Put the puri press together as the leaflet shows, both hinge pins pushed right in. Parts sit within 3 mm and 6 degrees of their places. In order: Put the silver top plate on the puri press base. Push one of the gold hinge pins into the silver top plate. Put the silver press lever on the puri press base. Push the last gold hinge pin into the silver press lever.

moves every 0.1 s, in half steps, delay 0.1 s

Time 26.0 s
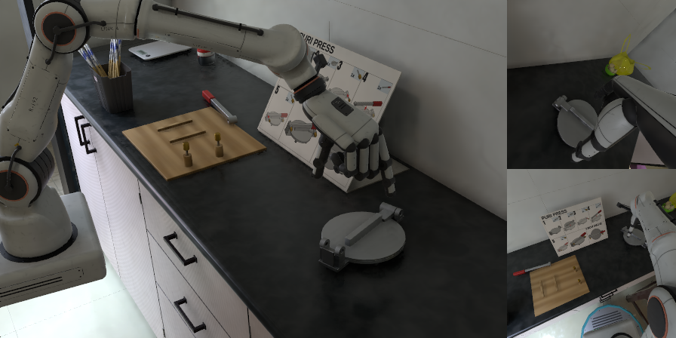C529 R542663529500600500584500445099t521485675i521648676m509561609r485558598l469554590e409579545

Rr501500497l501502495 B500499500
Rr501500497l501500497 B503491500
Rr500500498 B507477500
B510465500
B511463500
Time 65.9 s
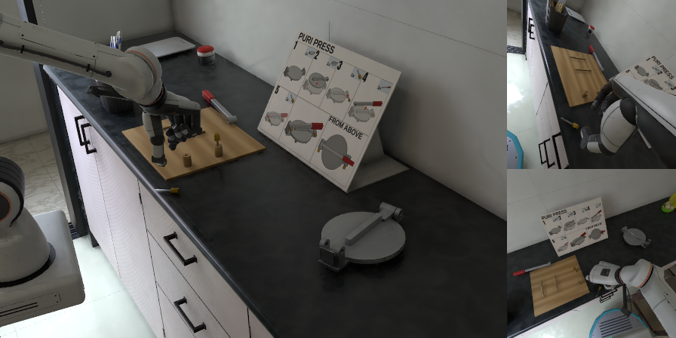C529 R442671582500600500530500595024t523532658i524592656m509562606r486557594l469555585e344571521

Rt501509499
hold
Rt500496499i500498499
Rt500498498i501495498m500500497r499500498l501501498
Rt501502500i500499500m499500500r499500500l501500500
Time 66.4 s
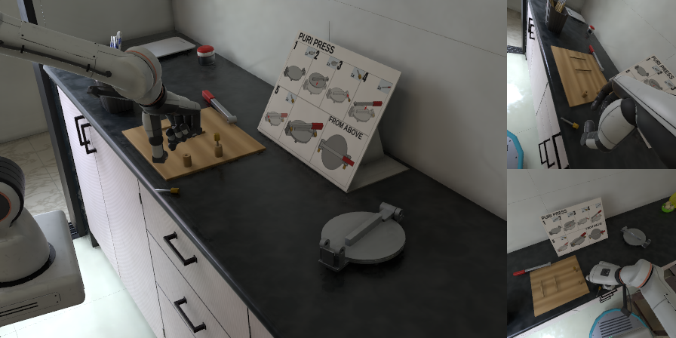C529 R442671582500600500530500595017t524538654i525590656m509562605r486557593l470555585e344571521

Rt500504500i500498500m499500500l501500499
R501500498t501503501i500502501m500500502l500500501
R501502498r500500501
R501504498
R500504500
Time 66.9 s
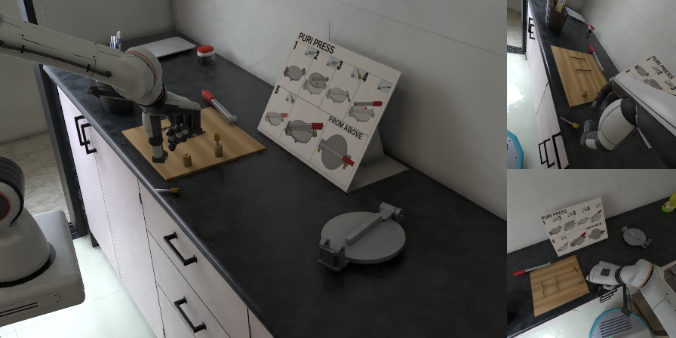C529 R442672582500600500530500595013t524542655i525590657m509561605r486557594l469556585e345571521

R500506500
R501506498
R501506498
R501508498
R501510498
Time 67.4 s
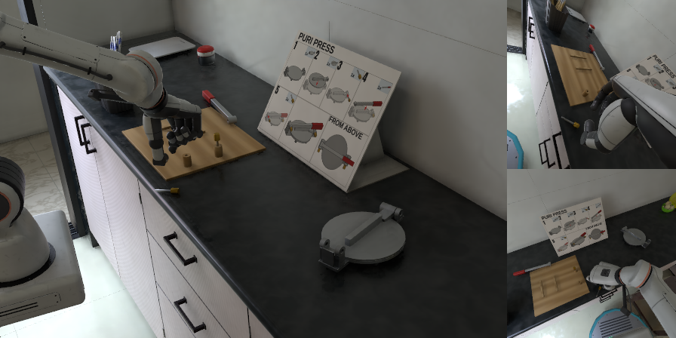C529 R442674582500600500530500595013t525542655i525591657m509561606r486557594l469556585e346571521

R501508498
R501508498
R499510498
R498510499
R500510500
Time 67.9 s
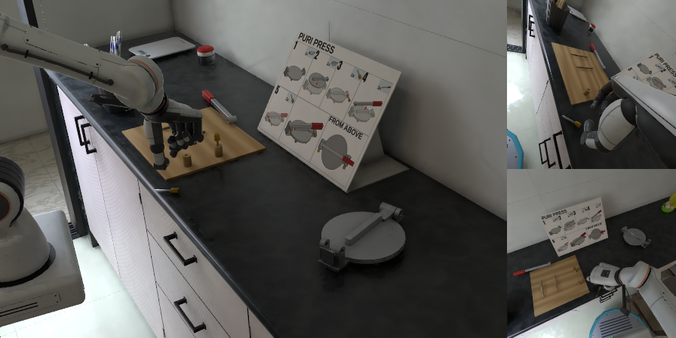C529 R442677582500600500530500595013t525542655i525591657m509561606r486557594l469556585e347570522

R501510498
R501510498
R501508498
R500508500
R500510500500502500500
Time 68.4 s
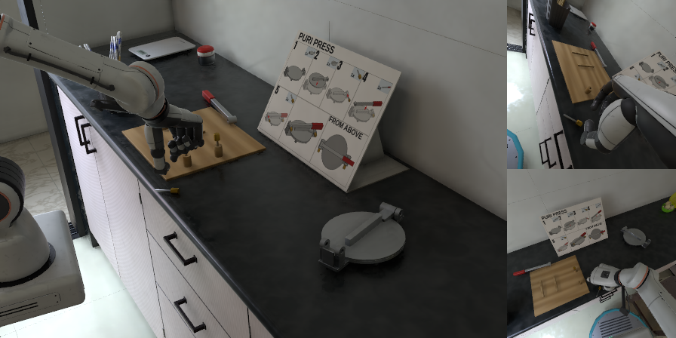C529 R442679581500600500530500595013t525542655i525591657m509561606r486557594l469556585e348570522

R501510498
R501510498
R501510498
R501510498
R501508498
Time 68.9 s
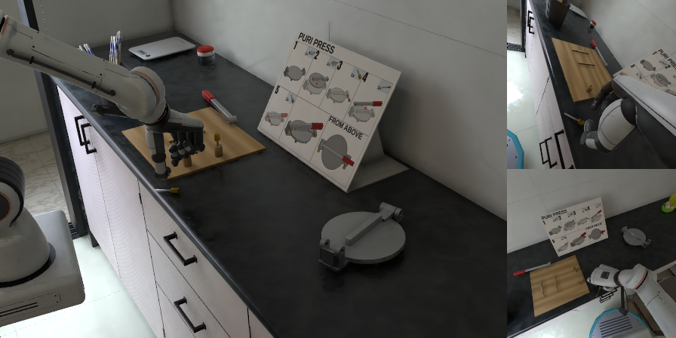C529 R443682581500600500531500595013t525542655i525591657m509561606r486557594l469556585e350570523

R501508498
R501510498
R500510500
R500508500
R498508499
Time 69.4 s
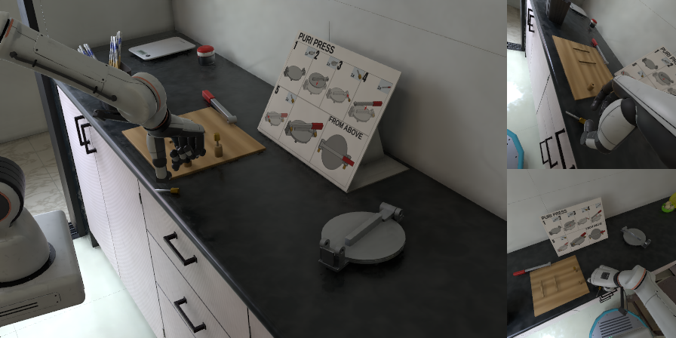C529 R443685581500600500531500595013t525542655i525591657m509561606r486557594l469556585e352570523

R499508498
R501508498
R501506498
R500506500
R500506500
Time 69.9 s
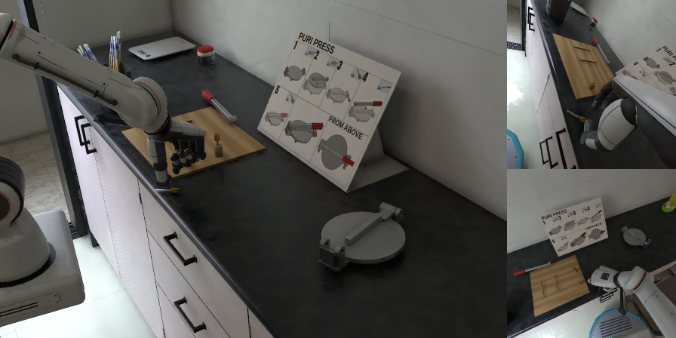C529 R443687581500600500531500595013t525542655i525591657m509561606r486557594l469556585e353570524

hold
R499502498
hold
hold
R500500500
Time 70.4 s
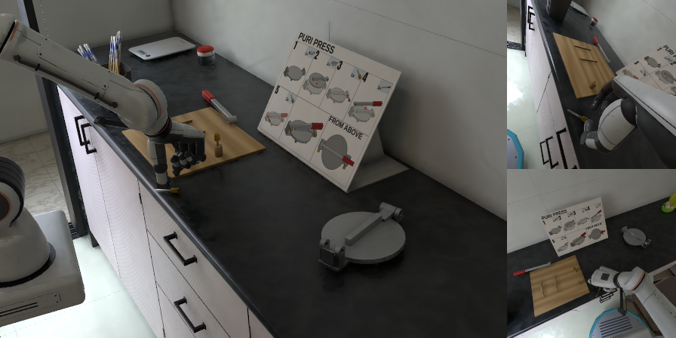C529 R443689581500600500531500595013t525542655i525591657m509561606r486557594l469556585e353570524

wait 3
R501502498
R501504498
R501510498
R502514501
R502516501
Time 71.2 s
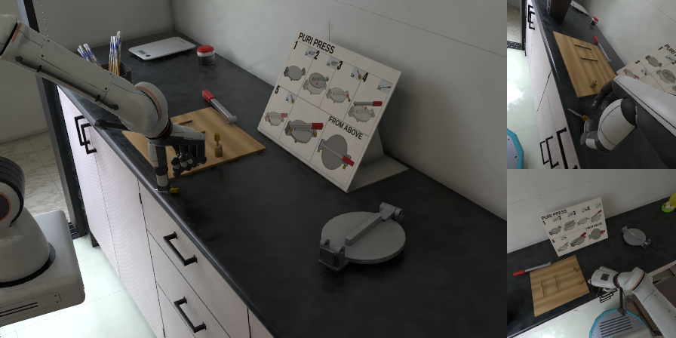C529 R443691581500600500531500595013t525542655i525591657m509561606r486557594l469556585e355569524

R501514498
R501514498
R502514501
R500516500
R501516498
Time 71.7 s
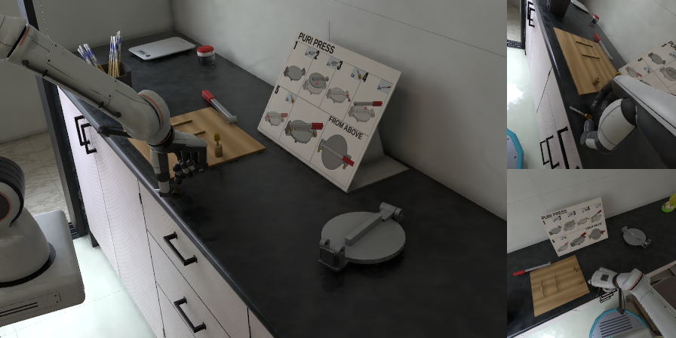C529 R443696581500600500531500595013t525542655i525591657m509561606r486557594l469556585e359569525

R501512498
R500506500
hold
hold
hold
hold
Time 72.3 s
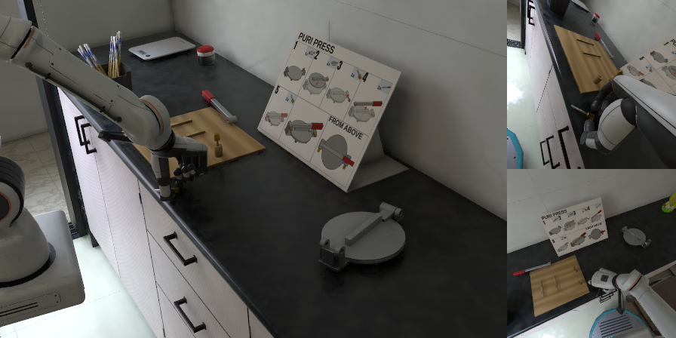C529 R443697581500600500531500595013t525542655i525591657m509561606r486557594l469556585e360569526

hold
R499502498
hold
R500502500
R500502500
R500502500
hold
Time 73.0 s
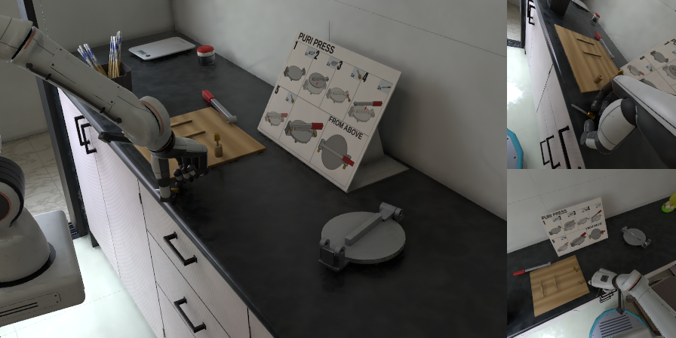C529 R443698581500600500531500595013t525542655i525591657m509561606r486557594l469556585e361569526

R500502500
hold
R499502498
R499500498
hold
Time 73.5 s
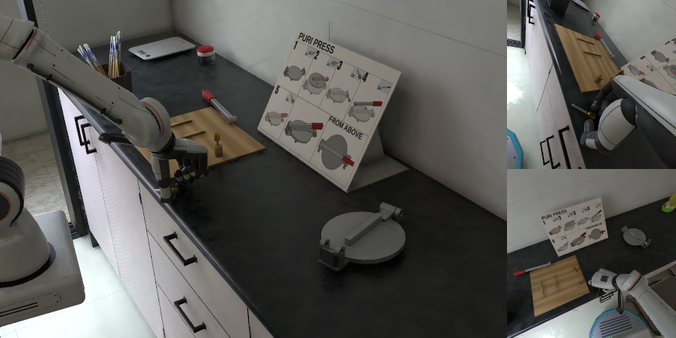C529 R443698581500600500531500595013t525542655i525591657m509561606r486557594l469556585e361569526

Ri499500500
hold
Rt500505500i500495500
hold
Ri501495500
Rt500503500i501495500
Ri501495500
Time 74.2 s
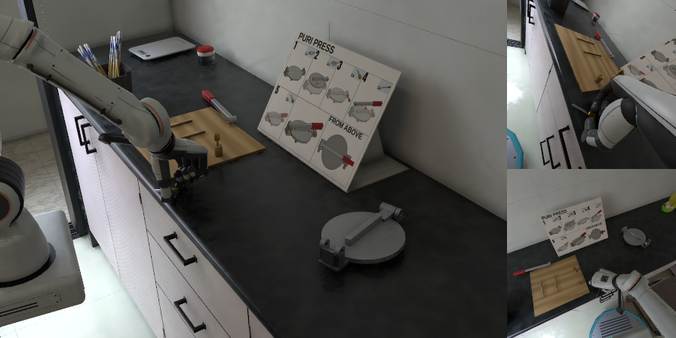C529 R443698581500600500531500595005t525547655i526585657m509561605r486557594l469556585e361569526

Rt499503500i500495500
Rt500503500i500498500
Rt500500499i500499499r500500499l501500499
R500502500t501502498i501497498m500500496r500500496l501500497
Rm500499495l501500496
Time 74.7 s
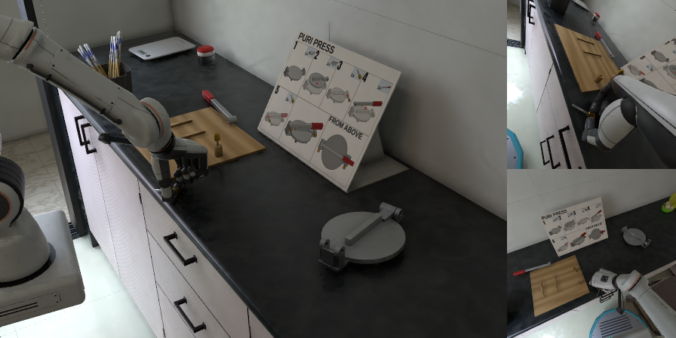C529 R443699581500600500531500595002t524548655i526582656m509561605r486557593l470556584e361569526

Rt500504499i500496499r500500496
Rm500500495r500500496l501501496
Rm500500495r500501496
R499502498r500501496l501501497
Rm500500496r500501496l500501497
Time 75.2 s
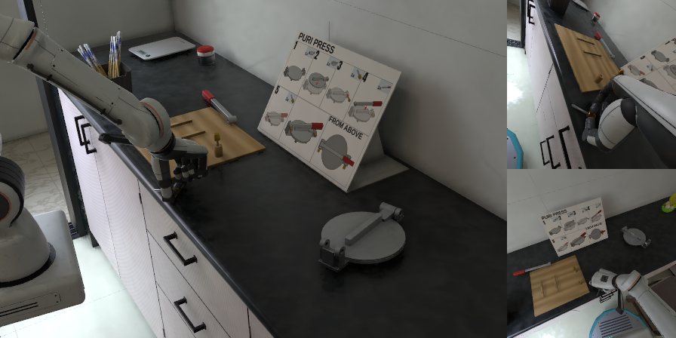C529 R443699582500600500531500595001t524549655i526581656m509561596r486558586l470557578e361569526

hold
Rm500501497r500501497l500501497
hold
Rt501504498m500502498r499502498
R501500498
hold
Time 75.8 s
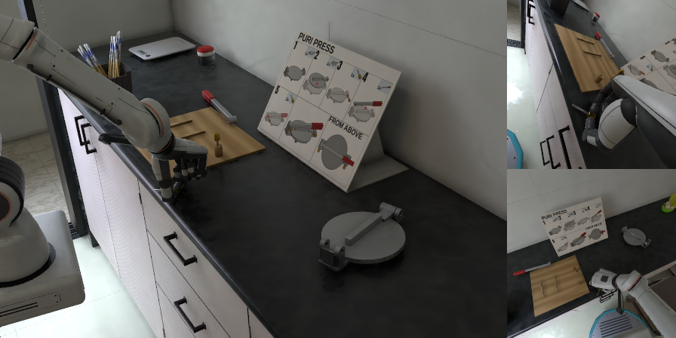C529 R443699581500600500531500595002t524549654i526581656m509563592r486559582l469558574e361569526

R501502498
hold
hold
R500496500
R498494499
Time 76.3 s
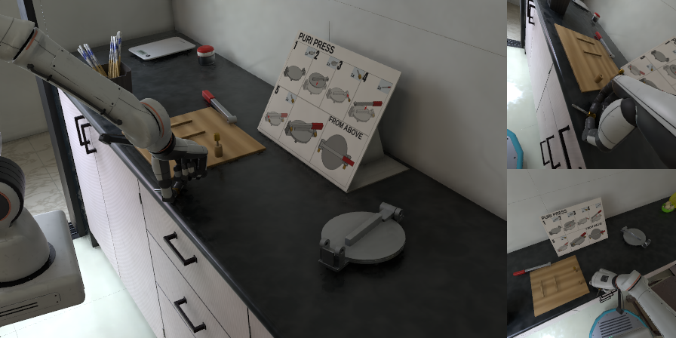C529 R443698581500600500531500595002t524549654i526581656m509563592r485560582l469558574e361569526

R498488499
R501484498
R504482499
R507484498
R514484496
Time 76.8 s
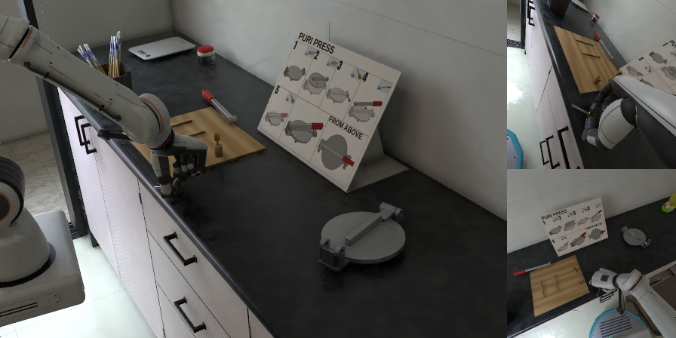C529 R444695581500600500531500595002t524549654i526581657m509563592r485560582l469558574e359569525

R518484495
R523488494
R524490495
R523492494
R518494495
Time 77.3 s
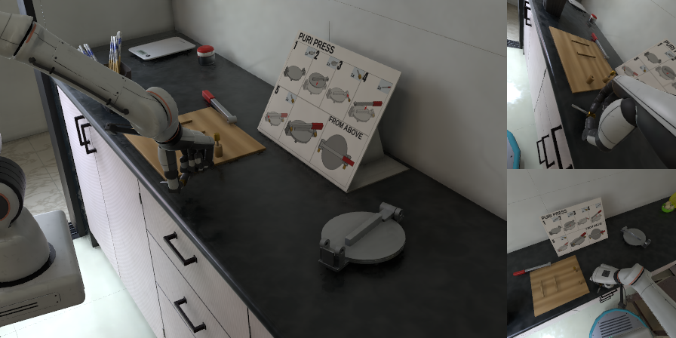C529 R449692580500600500531500595002t524549654i526581657m509563592r485560582l469558574e362569526

hold
hold
hold
hold
B501500500
B510500500
